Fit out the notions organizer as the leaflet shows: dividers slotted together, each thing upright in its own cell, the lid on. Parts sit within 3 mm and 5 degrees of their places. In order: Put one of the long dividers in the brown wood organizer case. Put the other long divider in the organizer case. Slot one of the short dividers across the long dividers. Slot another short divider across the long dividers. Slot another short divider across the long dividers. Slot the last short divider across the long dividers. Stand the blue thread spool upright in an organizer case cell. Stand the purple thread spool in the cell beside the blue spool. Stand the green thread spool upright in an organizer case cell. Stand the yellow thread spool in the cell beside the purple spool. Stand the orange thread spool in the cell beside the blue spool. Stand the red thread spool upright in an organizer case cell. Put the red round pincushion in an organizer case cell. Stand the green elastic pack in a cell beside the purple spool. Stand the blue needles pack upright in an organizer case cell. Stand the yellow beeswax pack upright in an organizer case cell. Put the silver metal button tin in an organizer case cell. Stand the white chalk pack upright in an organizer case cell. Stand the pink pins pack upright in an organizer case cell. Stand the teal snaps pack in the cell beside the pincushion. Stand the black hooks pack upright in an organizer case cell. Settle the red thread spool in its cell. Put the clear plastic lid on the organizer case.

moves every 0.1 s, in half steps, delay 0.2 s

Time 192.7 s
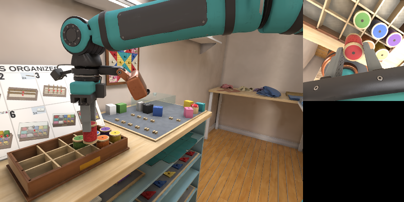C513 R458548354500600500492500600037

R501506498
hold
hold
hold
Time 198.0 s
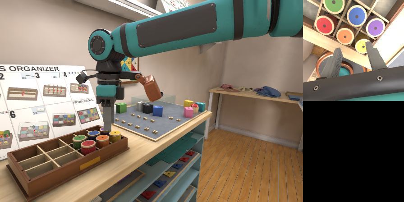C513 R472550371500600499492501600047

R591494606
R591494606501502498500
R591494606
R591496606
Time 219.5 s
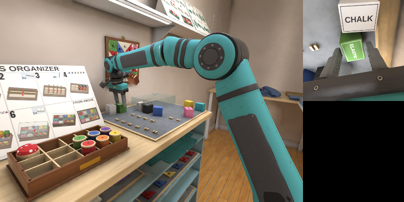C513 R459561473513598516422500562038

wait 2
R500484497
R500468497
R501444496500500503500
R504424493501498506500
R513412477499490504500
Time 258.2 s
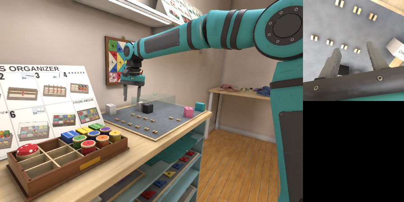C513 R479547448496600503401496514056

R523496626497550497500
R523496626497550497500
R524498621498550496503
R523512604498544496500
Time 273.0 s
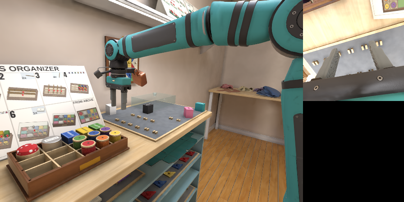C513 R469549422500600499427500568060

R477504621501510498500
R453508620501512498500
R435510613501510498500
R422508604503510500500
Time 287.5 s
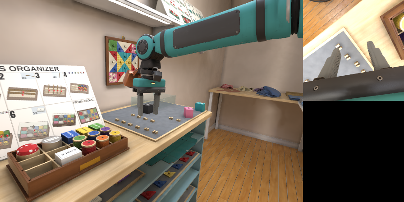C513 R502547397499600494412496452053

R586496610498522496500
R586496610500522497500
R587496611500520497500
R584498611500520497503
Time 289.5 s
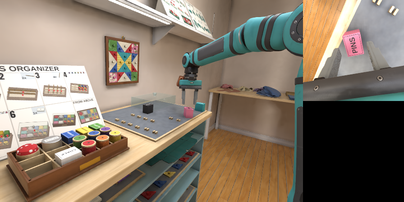C513 R554554464501599488400500495052

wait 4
R501496496
hold
hold
R501504496
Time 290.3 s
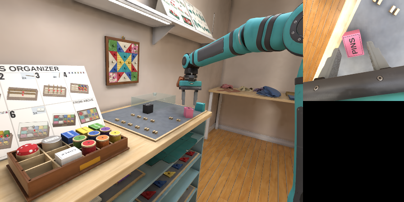C513 R554554464501599488400500495052

R503512497
R503524497500502500500
R503532497
R503534497
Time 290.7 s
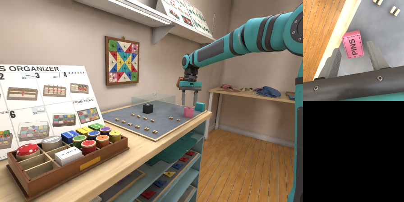C513 R554556464501599488400500496052

R501528496
R500518497
hold
hold
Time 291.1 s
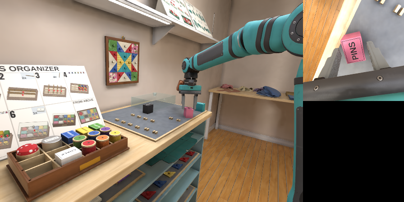C513 R554561463501599488400500496052

hold
hold
R503498497500500500481
hold
hold
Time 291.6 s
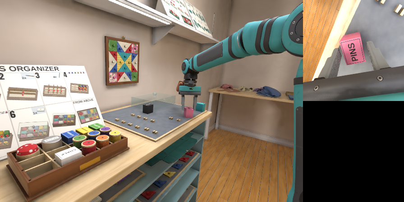C513 R554561464501599488400500496044

R501498498
hold
R501498498500500500495
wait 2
R501484498
R503468497
R503446497
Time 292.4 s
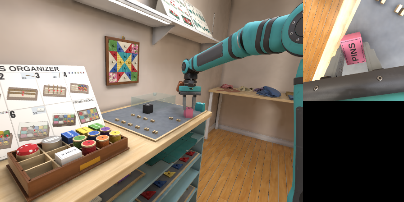C513 R554561464501599488400500496037

R499428494
R487416479502502501500
R469414459502506501500
R447432433502510501500
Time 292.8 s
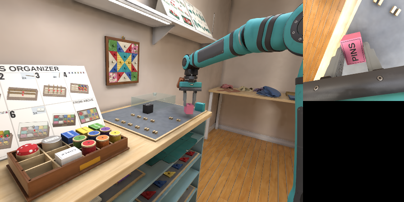C513 R554553463501599488400500496037

R429456413500512500500
R418478401499514502500
R415490396499514502500
R413496395499516502500
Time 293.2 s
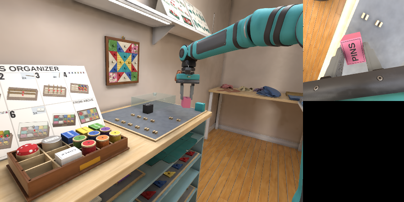C513 R545544452500599489400500502037

R413498395500516500500
R412500393500516500500
R413498392500516500500
R413498392499516502500
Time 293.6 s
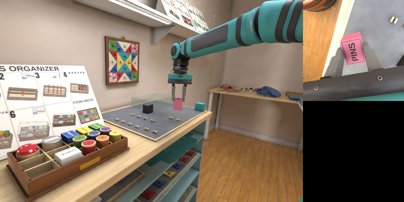C513 R531544437499599489400500510037

R413496392500516503500
R413498392500516503500
R413496392499516502500
R415496393500516500500
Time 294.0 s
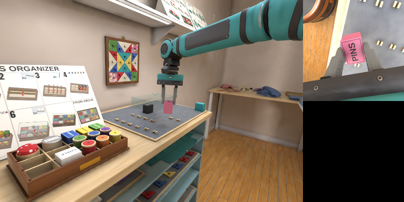C513 R516544420498599489402500519037

R415496393499516502500
R415498393499516502500
R415496393499516502500
R415496393499516502500
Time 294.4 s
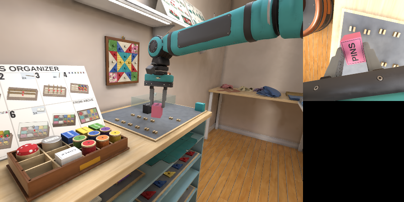C513 R505544406497599490403500526037

R413498395499516502500
R413498395499516502500
R413500395499516502500
R412500393499516502500
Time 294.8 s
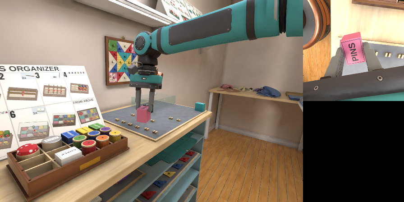C513 R492544391496599490406500534037

R412500393499516502500
R413498392499516502500
R415496393499516502500
R415494393499516502500
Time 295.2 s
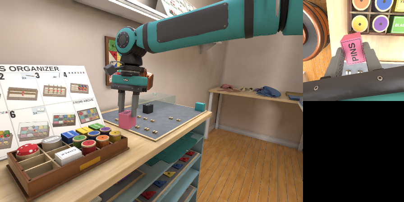C513 R477544373495599490410500543037

R413496395499516502500
R413498395499516502500
R412500396497516500500
R412498396497516500500
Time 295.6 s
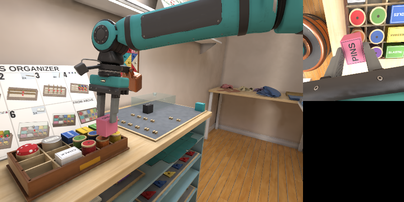C513 R465544360494599491413500549037

R412498396499514502500
R410500395499514502500
R412500396499514502500
R422510407499514502500
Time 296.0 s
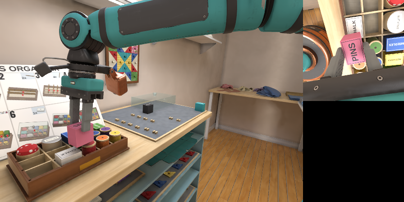C513 R450544343493599491418500557037

R436520424499512502500
R458532450
R478536474
R492528491
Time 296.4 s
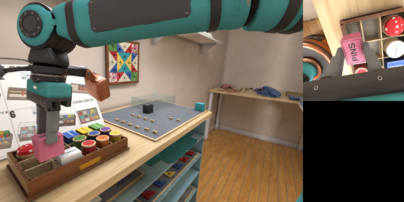C513 R441547332493599491421500561037

hold
hold
hold
hold
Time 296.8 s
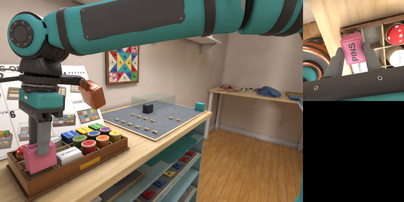C513 R440551331492599491421500562037

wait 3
R502498501
hold
R503498503
hold
hold
R502500501
R500504500
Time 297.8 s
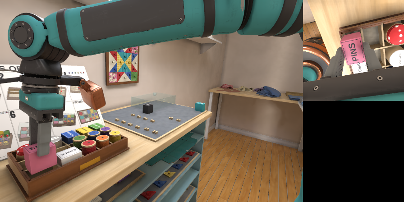C513 R440551331492599491421500562037

R500508500
R501512498
R501514498
R501514498
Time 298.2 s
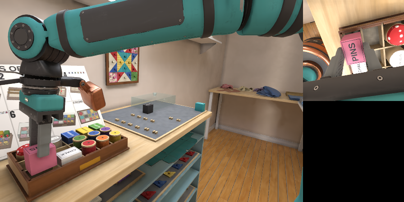C513 R440552331492599491421500562037

R503514500
R503514500
R503514500
R503514500
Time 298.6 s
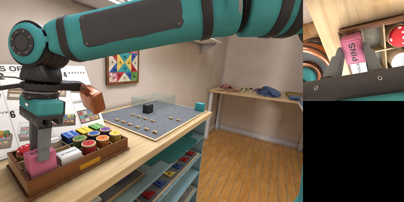C513 R440554331492599491421500562037

R503514500
R503514500
R503512500
R502512501
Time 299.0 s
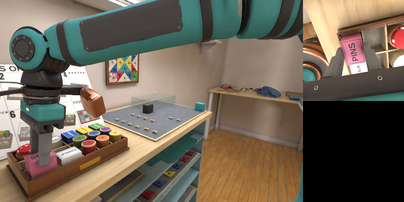C513 R440557331492599491421500562037

R502512501
R502512501
R502512501
R503510500
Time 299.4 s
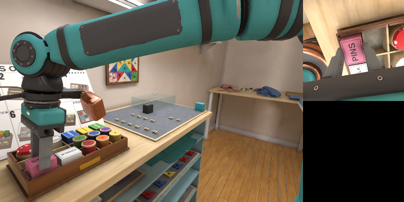C513 R440559331492599491421500562037

R503508500
R503506500
hold
R500502500
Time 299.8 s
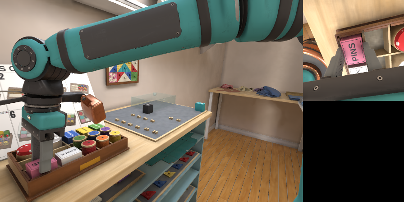C513 R440561331492599491421500562037

hold
hold
R500500500500500500514
R503500500500500500513
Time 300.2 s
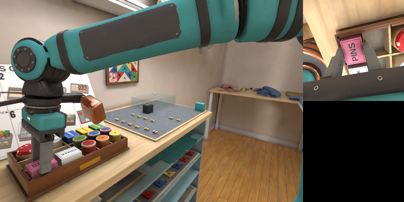C513 R440561331493599491421500562037

hold
hold
R503496500
hold
